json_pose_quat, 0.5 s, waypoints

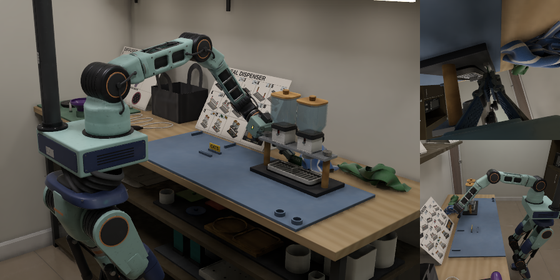R 637 -172 65, -2 -88 -47, 100 -2 0, 2. Base. Camera -716 -1325 669, 62 72 -30, 76 -65 1
{"arm": {"position": [0.637, -0.172, 0.065], "rotation": [0.361, 0.610, 0.601, -0.369], "gripper": 0.002}, "base": [0.000, 0.000, 0.000]}

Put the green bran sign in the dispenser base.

{"arm": {"position": [0.637, -0.172, 0.061], "rotation": [0.369, 0.606, 0.595, -0.377], "gripper": 0.000}}
